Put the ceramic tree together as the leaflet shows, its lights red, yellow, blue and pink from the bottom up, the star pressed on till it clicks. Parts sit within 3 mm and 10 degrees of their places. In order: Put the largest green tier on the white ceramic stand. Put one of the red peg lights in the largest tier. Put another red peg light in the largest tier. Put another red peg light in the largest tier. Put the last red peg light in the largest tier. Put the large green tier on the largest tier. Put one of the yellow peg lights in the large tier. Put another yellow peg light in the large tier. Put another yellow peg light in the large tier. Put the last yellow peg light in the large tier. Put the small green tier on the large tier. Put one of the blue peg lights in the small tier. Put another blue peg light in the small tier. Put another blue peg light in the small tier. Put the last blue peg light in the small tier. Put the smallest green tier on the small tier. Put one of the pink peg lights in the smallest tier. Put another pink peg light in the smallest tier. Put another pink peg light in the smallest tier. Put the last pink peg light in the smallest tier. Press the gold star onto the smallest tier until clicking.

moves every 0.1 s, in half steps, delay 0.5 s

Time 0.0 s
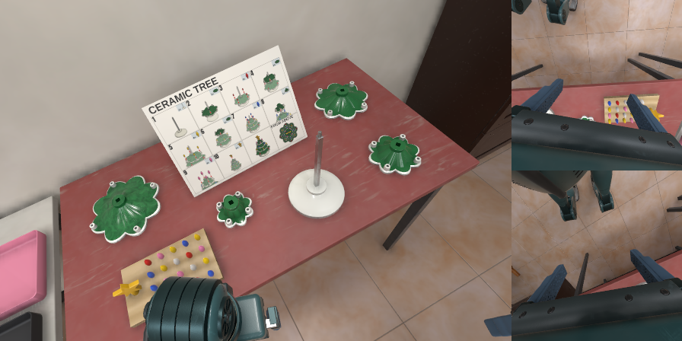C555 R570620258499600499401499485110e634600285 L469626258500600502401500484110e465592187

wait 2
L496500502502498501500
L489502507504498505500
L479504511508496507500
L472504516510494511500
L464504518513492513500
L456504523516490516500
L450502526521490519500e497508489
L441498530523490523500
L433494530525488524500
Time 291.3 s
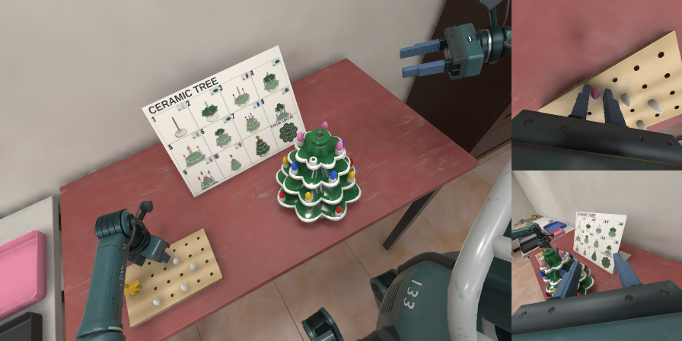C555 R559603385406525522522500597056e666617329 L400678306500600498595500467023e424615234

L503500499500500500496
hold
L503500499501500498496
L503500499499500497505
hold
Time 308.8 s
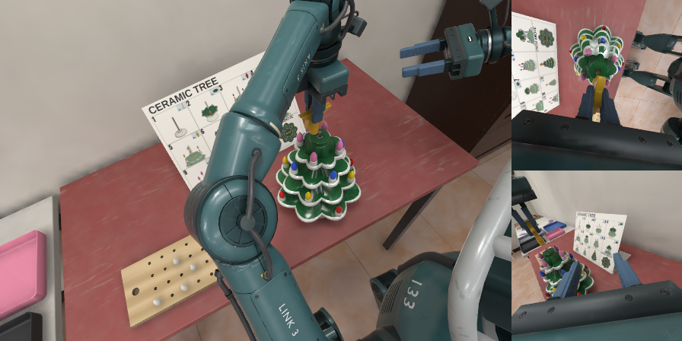C555 R559603385406525522522500597056e666617329 L507602349498600499540500408012e475569282

hold
L500504500
L500508500
L500510500
L498510499
L498510499
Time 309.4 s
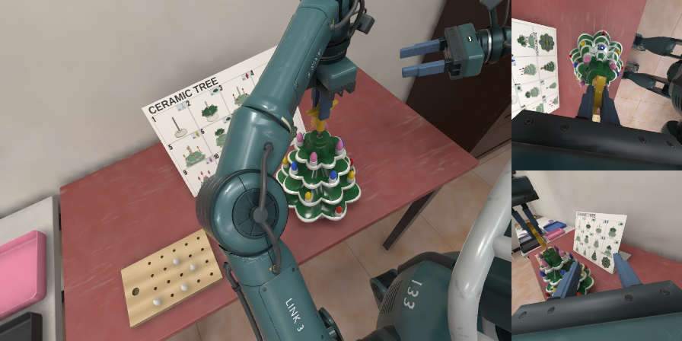C555 R559603385406525522522500597056e666617329 L510603350498600499540500408012e478569284

L500510500
L500510500
L500508500
hold
L501502498
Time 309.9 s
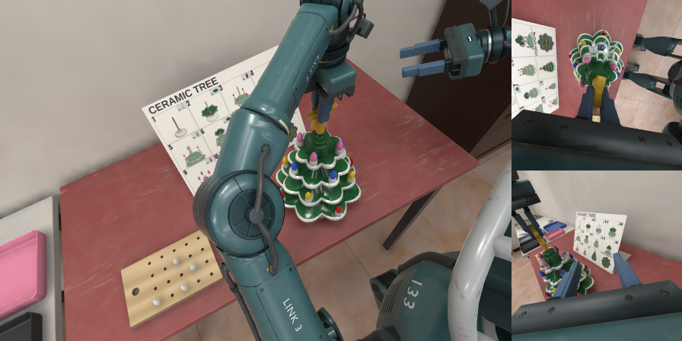C555 R559603385406525522522500597056e666617329 L510605350498600499540500408012e477570284

hold
L500500500
hold
L500502500
L500504500
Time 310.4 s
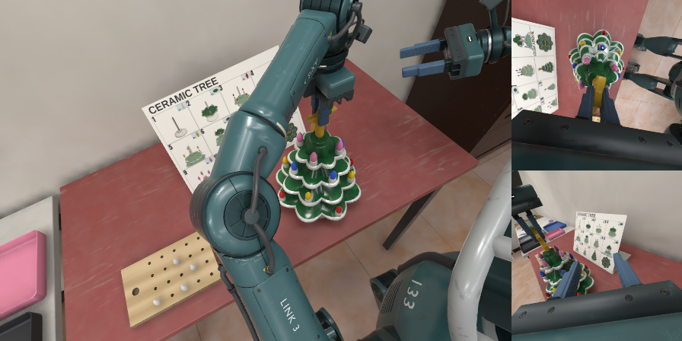C555 R559603385406525522522500597056e666617329 L510607350498600499540500408012e476570284

L500506500
L500506500
L500506500
L500506500
L500510500
L500510500
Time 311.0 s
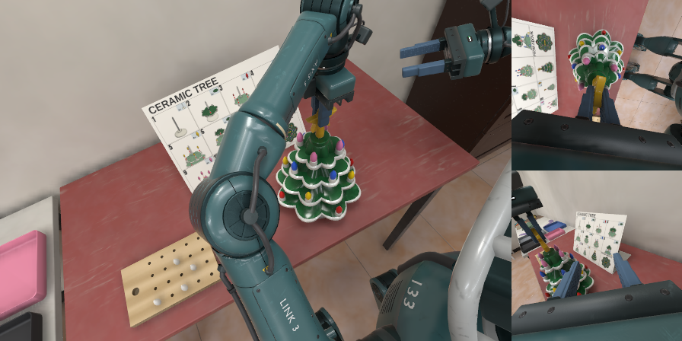C555 R559603385406525522522500597056e666617329 L510607350498600499540500408012e476570284

L500512500
L500514500
hold
hold
L500518500
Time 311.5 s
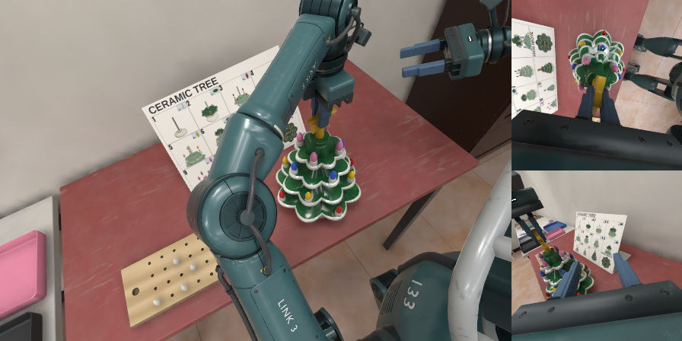C555 R559603385406525522522500597056e666617329 L510608350498600500540500408012e475570284

L500520500
L500522500
L500526500
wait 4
L500518500
L500516500
L500512500
L500508500
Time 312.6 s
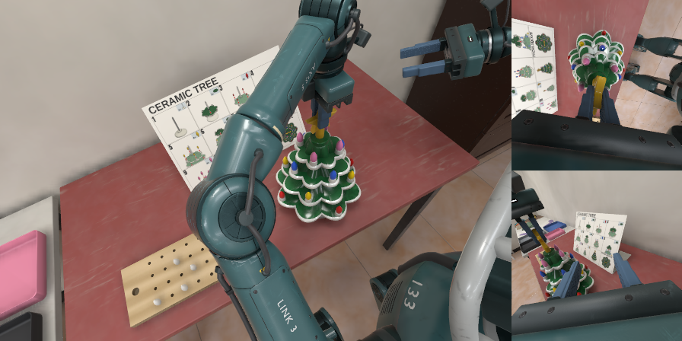C555 R559603385406525522522500597056e666617329 L510608350499600500540500408011e475571284

L500504500
L501500498
L501498498
L501494498
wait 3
L500500500
hold
L500498500
L500496500
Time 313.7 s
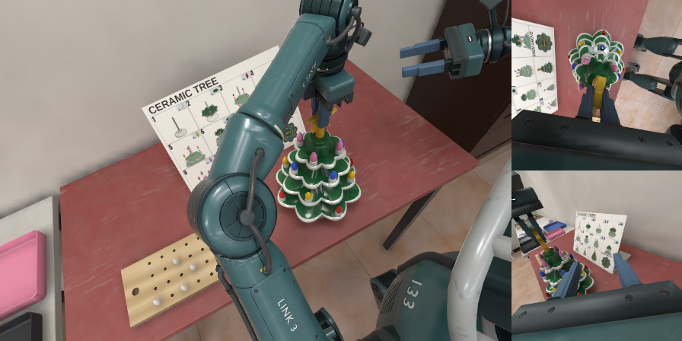C555 R559603385406525522522500597056e666617329 L510608350498600499540500408012e475570284

L500494500
hold
L500498500
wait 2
L500494500
L500488500
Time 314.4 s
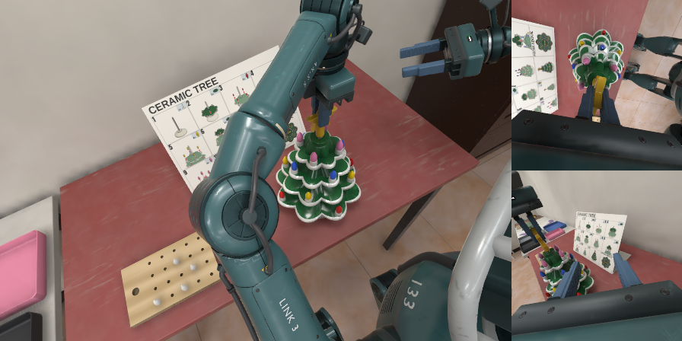C555 R559603385406525522522500597056e666617329 L510607350498600499540500408012e476570284

L500486500
L500486500
hold
hold
hold
L500504500
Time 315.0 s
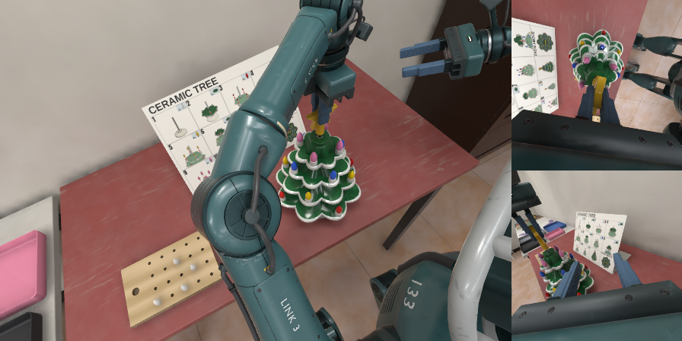C555 R559603385406525522522500597056e666617329 L510605350498600499540500408012e476570284

L500506500
L499510502e499498497
L499510502
L502510501
L500510500
L500510500
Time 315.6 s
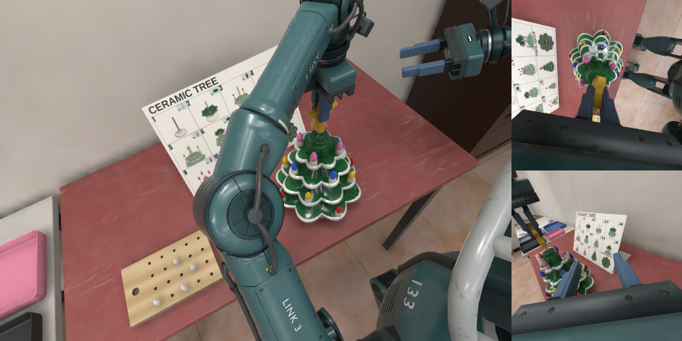C555 R559603385406525522522500597056e666617329 L510604350498600499540500408012e477570284

L500508500
L500508500
L498508499
hold
hold
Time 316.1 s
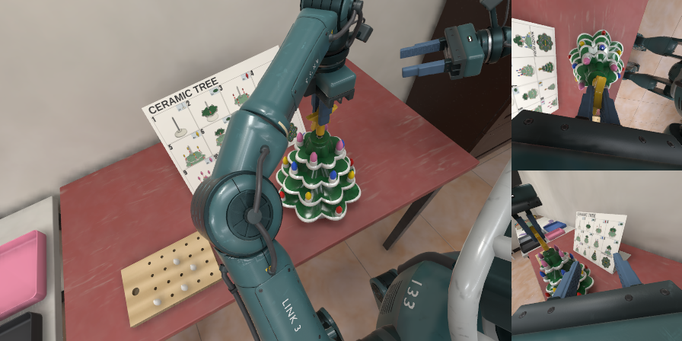C555 R559603385406525522522500597056e666617329 L510606350498600499540500408012e476570284

L500502500
L500502500
L500504500
hold
hold
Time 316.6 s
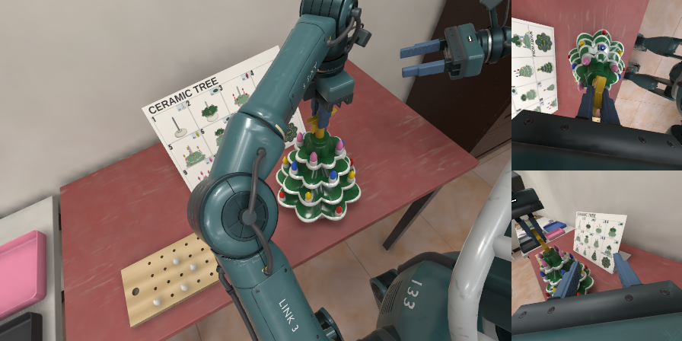C555 R559603385406525522522500597056e666617329 L510608350498600499540500408012e475570284

L500508500
L500510500
L500512500
L500516500
L500518500
L500520500
hold
hold
L500516500
L500512500
L500508500
L500504500
hold
hold
L500504500500500500509
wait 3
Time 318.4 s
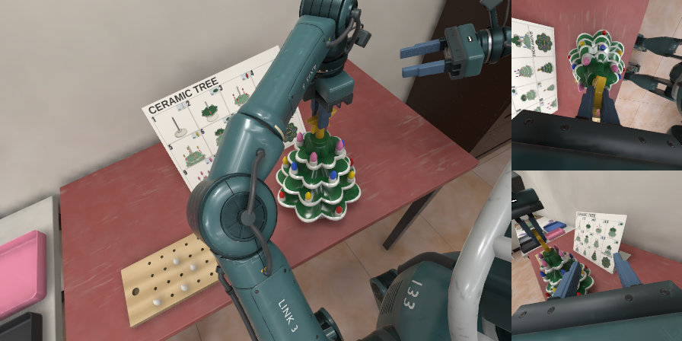C555 R559603385406525522522500597056e666617329 L510608350498600499540500408012e475570284

hold
L500502500
L500500500
L500498500
L500496500
L500494500
L500492500
L500494500500500500500
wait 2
L500496500
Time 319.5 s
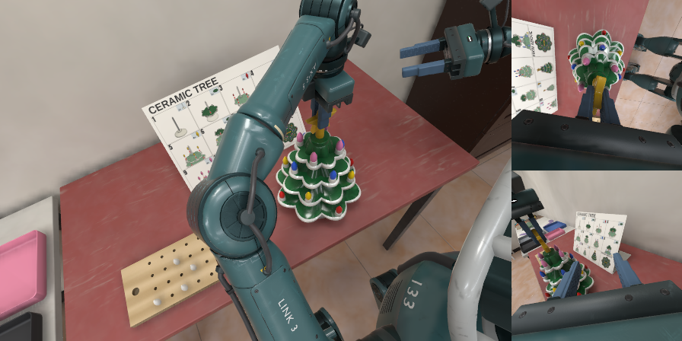C555 R559603385406525522522500597056e666617329 L510608350498600499540500408012e475570284

L500494500
hold
L500494500
L500492500
L501492498
hold
L500494500
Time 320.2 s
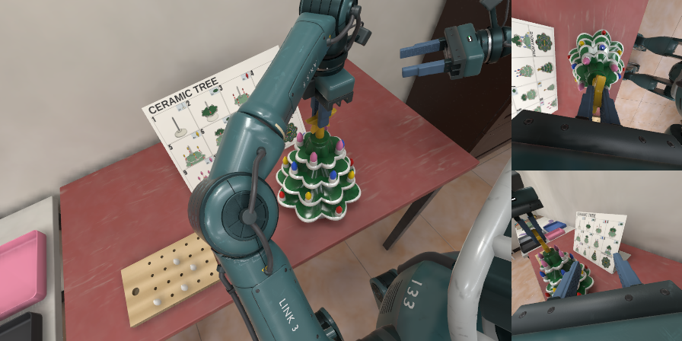C555 R559603385406525522522500597056e666617329 L509608350498600499540500408012e476570284

hold
hold
hold
L500498500500500500533
hold
